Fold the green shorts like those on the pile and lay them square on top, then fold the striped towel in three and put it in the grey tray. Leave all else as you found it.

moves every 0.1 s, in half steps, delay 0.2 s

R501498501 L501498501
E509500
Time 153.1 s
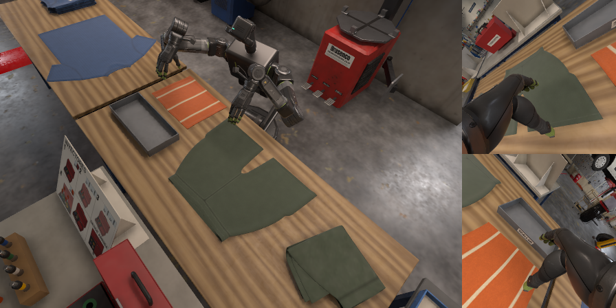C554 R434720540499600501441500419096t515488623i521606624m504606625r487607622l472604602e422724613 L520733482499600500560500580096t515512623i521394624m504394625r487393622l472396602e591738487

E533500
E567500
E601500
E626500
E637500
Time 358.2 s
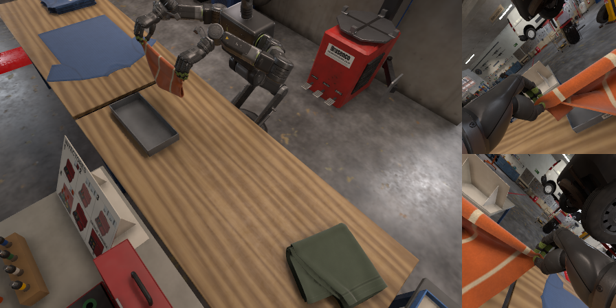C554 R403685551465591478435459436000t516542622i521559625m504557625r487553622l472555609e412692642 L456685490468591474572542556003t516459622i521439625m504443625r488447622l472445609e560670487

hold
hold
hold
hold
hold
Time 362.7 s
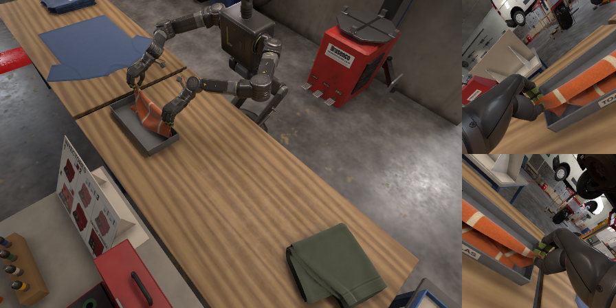C554 R387744536476596488430474433001t516542622i521558625m504557625r487553622l472555609e415719639 L439744476479596482576527559003t516459623i521439624m504443625r488447622l472445609e545695484

R541524535505500494500 L540524534505500494500e519504496
R538524535505500494500 L537524534505502494500e515502497
R538524535505500494500 L537522534504500495500e518504497
R536522535504500495500 L536524535504500495500
R537524534504500495500 L537526534504500495500
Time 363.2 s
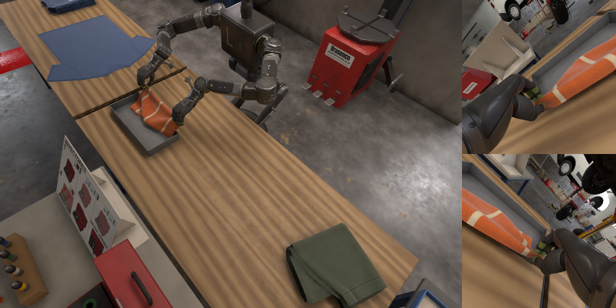C554 R397752545480598491429479432001t516542622i521558625m504557624r487553622l472555609e415722646 L449751484483598486577522560003t516459623i521440624m504443625r488447622l472445609e551697483

R534524531504500495500 L535524533505500494500
R531522529504500495500e501504517 L535522530505500494500
R529522527504500495500e500502516 L534522528504500495500
R529520527504502495500 L532524527504500495500
R529522525504500495500 L529522525504500495500
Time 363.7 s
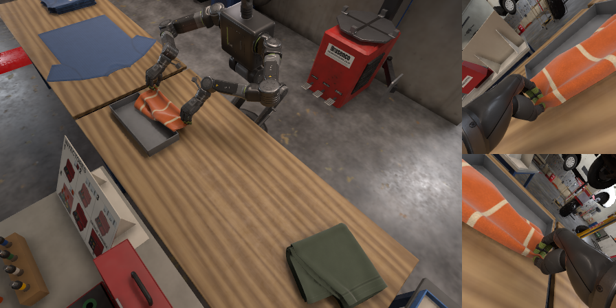C554 R406758553483598494429484432001t516542622i521558625m504557624r487553622l472555609e416724652 L458758493488599490578516561003t516460623i521440624m504443625r488447622l472445609e556700482

R526520522504500495500 L526520522i500506499
R515516513 L515516516501500498500e503500500
R500508503 L503512503501500498500e497500500
R493508496 L494510495i500506498e494504500
R494510495 L494514495t500491497e494508500
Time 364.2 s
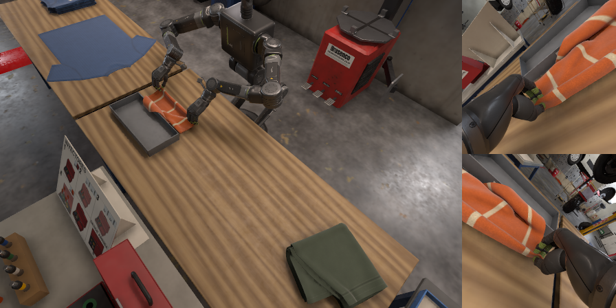C554 R412763557487599497428488432001t516542622i521558625m504557624r487553622l472555609e417726654 L464763498490599492578513561003t516460623i521440625m504444625r488447622l472445609e557701482

R495510493 L494516495e493508502
R497508495 L494516495e493508502
R495508496 L494512495
R494508498 L495512496i499506498
L498508499
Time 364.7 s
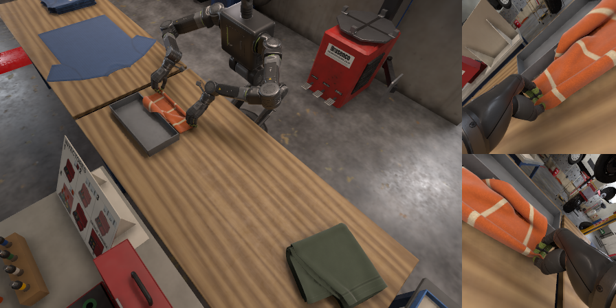C554 R410766556487599497428488432001t516542622i521558625m504557624r487553622l472555609e417727653 L462767496490599492578513561003t516460623i521440625m504444625r488447622l472445609e556703483

L502506501500500500500
L503506500
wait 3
L504506501497500503500
L505506504494500508500
L505506504492500509500
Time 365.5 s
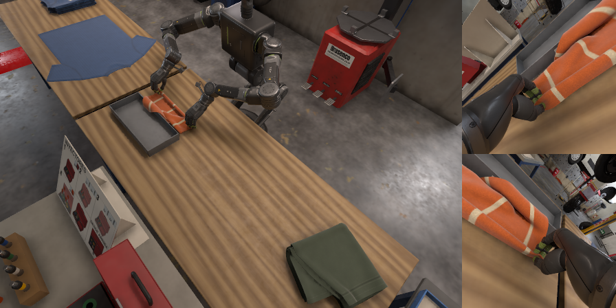C554 R409767555487599497428488432001t516542622i521558625m504557624r487553622l472555609e418728653 L461768495489599492578513561003t516460623i521440625m504444625r488447622l472445609e556704483

L505504504494500508500
L505504504495500506500t500495498i500504499m500502499r500498500l500498500
L506502505t499503500i500501500m500498500r500494500l500494500
R505498504 L505502507499500502500t499513501i500493500m500490500r500486500l500490500
R508498506 L506500508499500502500t499517502i500490500m500486500r500490500l500486500
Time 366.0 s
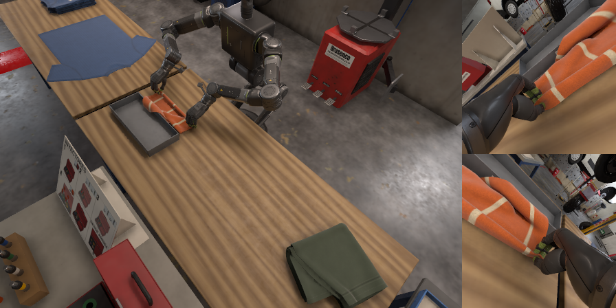C554 R409767555487599497428488432001t516542622i521558625m504557624r487553622l472555609e418728653 L462768496482598486577522560003t516460623i521440625m504443625r488446622l472444609e557706483

R509498511 L511500512t499518501i500489500m500486500r500490500
R511498512 L517500514501500498500t500516501i500492500m500493500r500494500l500493500
R514498512 L518502516t500513501i500498500m500499500
R514496512501500498500 L518504516t500511501i500501500m500502500
R514496512 L520504517501500498500t500509501
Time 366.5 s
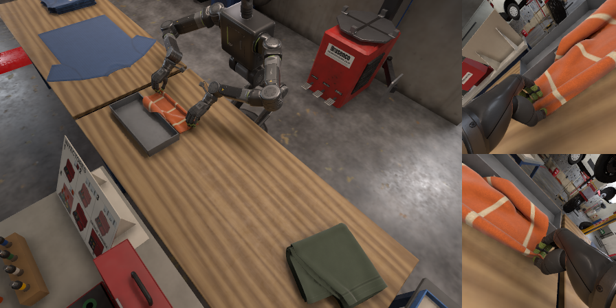C554 R411767557487599497428488432001t516542622i521558625m504557624r487553622l472555609e418728654 L464767498482597486577522560032t515475623i521428625m504428625r488431622l472429609e559706483

R515498513 L520504517e503498500
R517498514 L520504517503500497500t500500501r500504500l501503500
R517496514 L521504518t500492500i500503500m500502500
R515494516 L521504518t501487498i500506499m500503499
R515496516 L520504517501500498500t501489498i500506499m500504499r500502500l500502500
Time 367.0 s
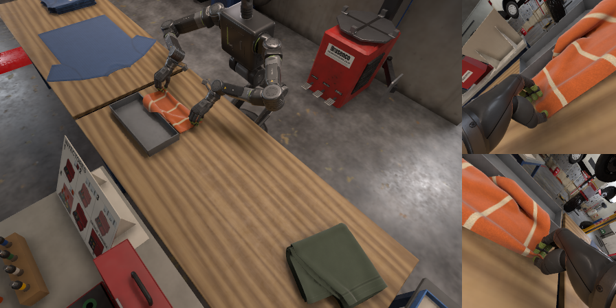C554 R415767560487599497428489432001t516542622i521558625m504557624r487553622l472555609e418728656 L468767501483598488577521560031t515476623i521430625m504430625r488431622l472429610e561706483

R514496514 L517502514503500497500t501495499r500503500l500504500
R512498513501500498500 L514500512503500497500t500501501i500501500m500502500r500503500
R514498512 L512498510503500497500t499504502r500503500l500503500
R512498510 L514500512503500497500t499505502m500501501r500503500l500502500
R511498509 L514500512502500494500t499505502i500500501l500502500
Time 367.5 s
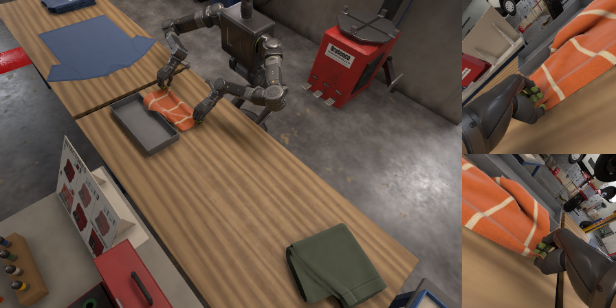C554 R418766564488599498428489432001t516542622i521558625m504557624r487553622l472555609e418729659 L472768505485598489578518560015t516464622i521435624m504434624r488436622l473434610e562706483

R509498508 L512500510r500502500l500502500
L508500506503500497500m500501500l500502500
Li500501500r500502500l500502500
L502502501m500501500
Lm500501500
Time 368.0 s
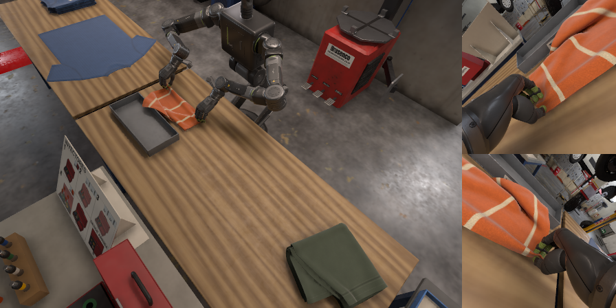C554 R420766565488599498428490432001t516542622i521558625m504557624r487553622l472555609e418729659 L475768507488599492578514561017t516466623i521434625m504435625r488439622l472437610e563706482

Ll500501500
Li500501500
hold
L502502501503500497500r500501500
L500504500504500495500m500501500
L500504500505500494500
L500504500506500492500i500501500
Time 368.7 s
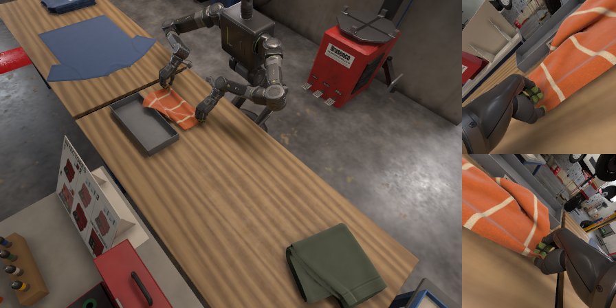C554 R420766565488599498428490432001t516542622i521558625m504557624r487553622l472555609e418729659 L474768507490599493578512561016t515467623i521434626m504436625r488441622l472439610e562706482

Lt500504501m500499500r500498500l500498500
L502506501502500494500t500501501i500503500m500501500r500496500l500497500
L503506503t500499500r499500500l500501500
Lt500493498i500505498m500502499r500502500
L503506503501500498500t501487496i500508497m500504498l500503500
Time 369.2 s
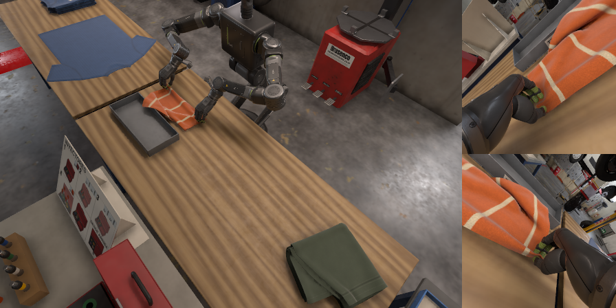C554 R420766565488599498428490432001t516542622i521558625m504557624r487553622l472555609e418729659 L474768507494600496578507562016t515467624i521435626m504437625r487439622l472437610e561705482

Li500508498m500504499r500502500
L504506501r500501500
hold
L505506504i500504499m500502500r500501500l500501500
Lt500495499i500505499
Lr500502500l500502500
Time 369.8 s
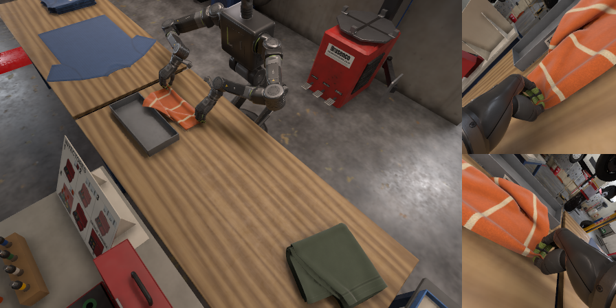C554 R420766565488599498428490432001t516542622i521558625m504557624r487553622l472555609e418729659 L474768507494600496578507562002t516458621i521440624m504441624r487443622l472441610e561705482

hold
Lt501494498i500506499m500503499r500502500l500502500
hold
R502496501 L504504501e497494500
R503494503 L504500501t500493498m500503499r500501500
R503490503503500500500 L502494501i499506498l500501500
R505488504 L502488501
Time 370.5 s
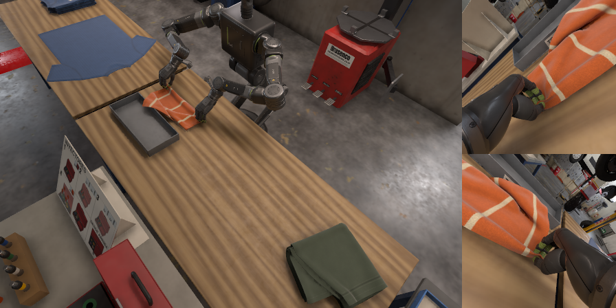C554 R420766565488599498428490432001t516542622i521558625m504557624r487553622l472555609e418729659 L474768507494600496578507562001t516458622i521441625m504442624r487445622l472443610e561704482

R506488502501500498500 L500482500i499507498m500503499r500501500
R505488504 L501478498499500502500m500504499
R505486504501500498500 L501476498t501493497
R505486504501500498500 L501478498t501492497i500507498r500501500l500501500
R503486503501500498500 L500482500
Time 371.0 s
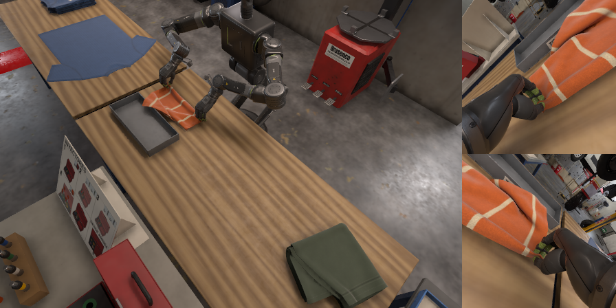C554 R421763566489599500428492432001t516542622i521558625m504557624r487553622l472555609e418727659 L475764507494600496578507562001t516458623i520441625m504443625r487446622l472444610e562702482

R503488503501500498500e495488496 L500486500499500502500
R503492503501500498500 L500488500
Li500507498
hold
hold
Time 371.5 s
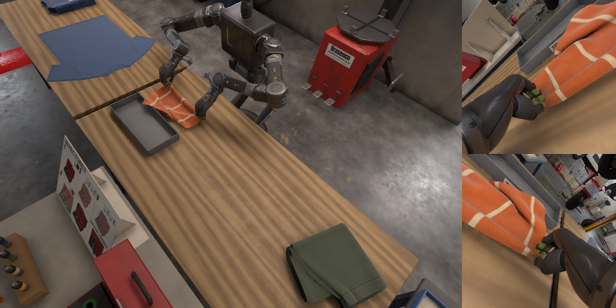C554 R422761566490600500427493431001t516542622i521558625m504557624r487553622l472555609e417726658 L474761506494600496578508562001t516458623i521441625m504443625r487447622l472445610e563701482

hold
Lt500491497i499507497m500503499
Ll501501500
hold
hold
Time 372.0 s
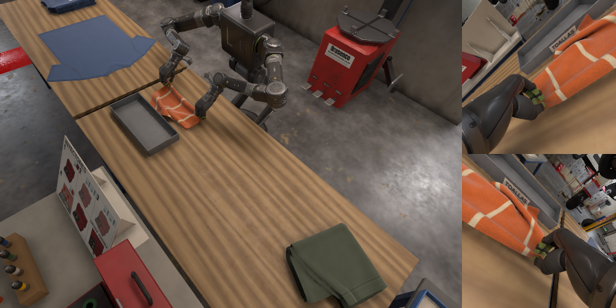C554 R422761566490600501427493432001t516542622i521558625m504557624r487553622l472555609e417726658 L474761506494600496578508562000t516458623i521441625m503443625r487447622l473446610e563701482

hold
R497486497 L497486497
R492474494499500502500 L493472496499500502500
R489464491497500503500 L490464494
R489464491 L491464492497500503500
R491462489499500502500 L489462491e497478500
R492460488497500503500 L488458490497500503500
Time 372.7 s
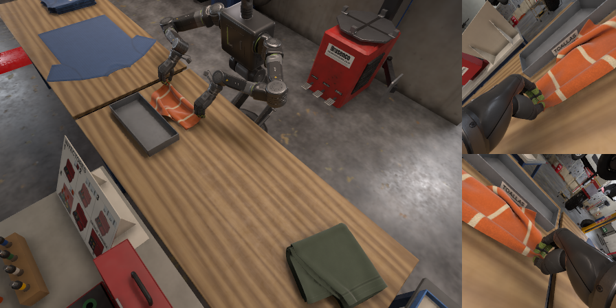C554 R420756565489599500427492432001t516542622i521558625m504557624r487553622l472555609e416723657 L473756505493600495578509562000t516458623i521441625m503443625r487447622l473446610e562699482

R491458489 L488456490
R488458492497500503500 L489458488496500502500
R486456491 L489456488
R488456492497500503500 L488454490497500503500
R489456491497500503500 L488454490496500505500
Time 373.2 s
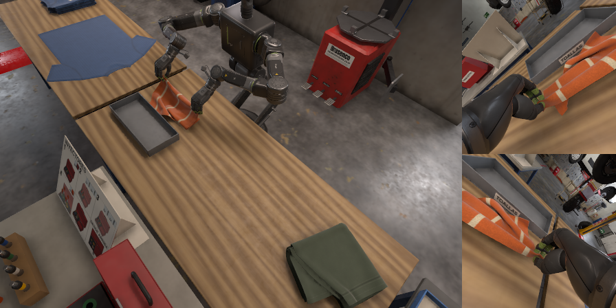C554 R417746562487599498428489432001t516542622i521558625m504557624r487553622l472555609e415719653 L469746502491599492578512561000t516457623i521441625m503443625r487447622l473446610e562693482

R489452491496500505500 L489454491496500505500
R489452491496500505500 L489452491496500505500e499476502
R488452490495498506500e494474492 L489450491496500505500
R488452490 L489450491496500505500
R489450491496500505500 L489450491496500505500
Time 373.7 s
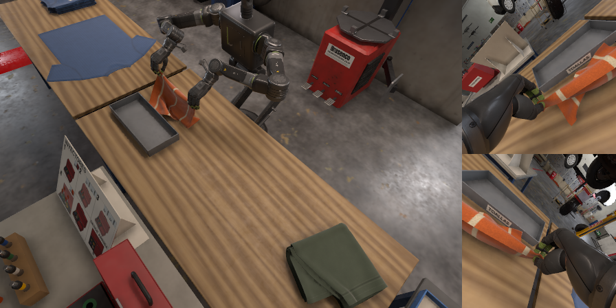C554 R413735559484599495428485432001t516542622i521558625m504557624r487553622l472555609e413714650 L466734499487599490578516561000t516457623i521441625m503443625r487447622l473446610e561688482

R489450488496500505500 L488450490496500505500
R488450487495500506500 L488452490496500505500
R486450488495500503500 L488450490495500506500
R488448490496500505500 L488450490495500506500
R486452491496500505500 L486452491496500505500
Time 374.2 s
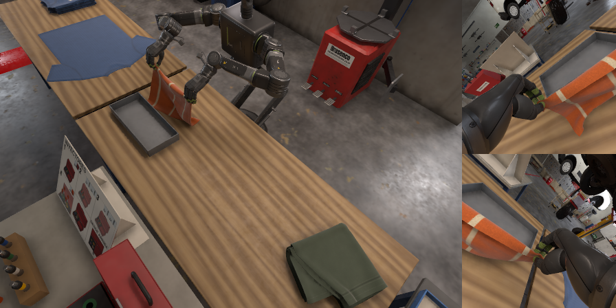C554 R410723555480598491429479432001t516542622i521558625m504557624r487553622l472555609e412709647 L462722496483598487577521560000t516457623i521441625m503443625r487447622l473446610e560684483

R486452488495500506500 L485450490496500505500e492480504
R483452489495500506500 L485450487496500505500e495478503
R485450487495500506500 L485452487496500505500e492480506
R485452490496500505500 L485454490496500505500
R486454488496498505500 L485454490495500506500
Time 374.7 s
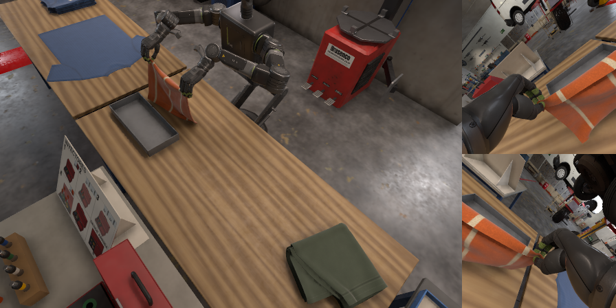C554 R405710552476596488430474433001t516542622i521558625m504557624r487553622l472555609e412703644 L458710492479596483576526559000t516457623i521441625m503443625r487447622l473446610e559679484

R486458488496500505500 L486458488496500505500
R486456488496500505500 L485456487496500505500
R488458490496500505500 L486456486496500505500r500501500
R488458490496500505500 L486458486496500505500
R486460488495500503500 L488460487496500505500
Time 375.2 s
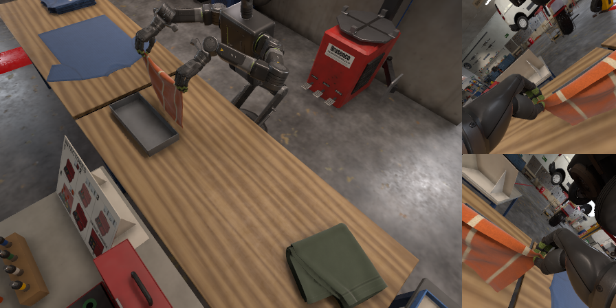C554 R401699548472595485432469434001t516542622i521558625m504557624r487553622l472555609e412698640 L454699489476595480575531558000t516457622i521441625m503443625r487447622l473446610e556676485

R486460488495500503500e501478493 L486462488496500505500
R486464488496500505500 L486464488496500505500e492482506
R488466490 L488466490495500503500e493486505
R489468491497500503500 L491466489496500505500e490488505
R490470494496498505500 L491470492497500503500
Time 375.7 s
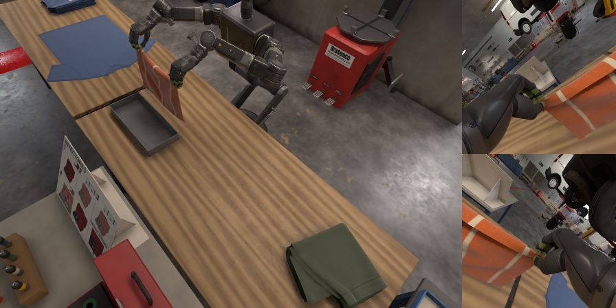C554 R397690545469593482433465435000t516542622i521558625m504557624r487553622l472555609e413693637 L450689485472593477574536557000t516457622i521441625m503443625r487448622l473446610e554673486

R493480496 L495480496
hold
L502498501
hold
hold
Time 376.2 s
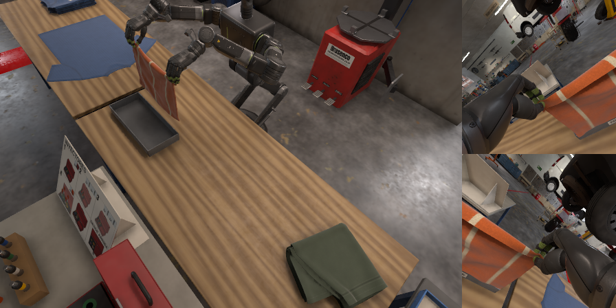C554 R395685543467592480434463435000t516542622i521558625m504557624r487553622l472555609e413691636 L448685483471593476573538557000t516457622i521441625m503443625r487448622l473446610e553671487

hold
hold
hold
hold
hold
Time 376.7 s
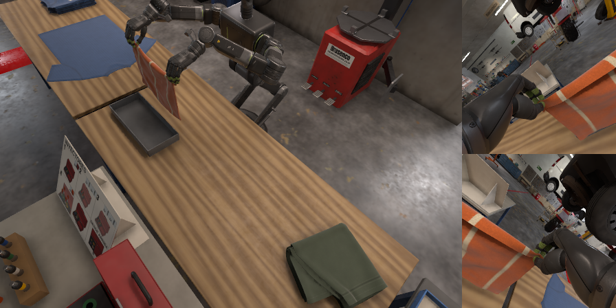C554 R395685543467592480434463435000t516542622i521558625m504557624r487553622l472555609e413691636 L448685483471593476573538557000t516457622i521441625m503443625r487448622l473446610e553671487

hold
hold
hold
hold
hold
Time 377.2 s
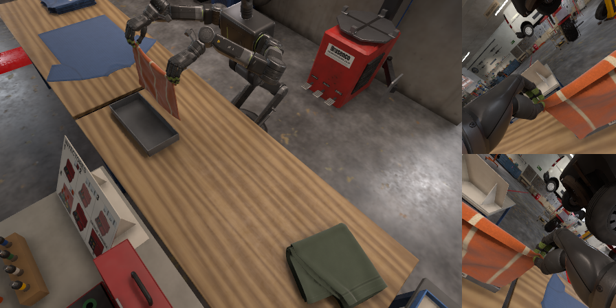C554 R395685543467592480434463435000t516542622i521558625m504557624r487553622l472555609e413691636 L448685483471593476573538557000t516457622i521441625m503443625r487448622l473446610e553671487

hold
hold
hold
hold
hold
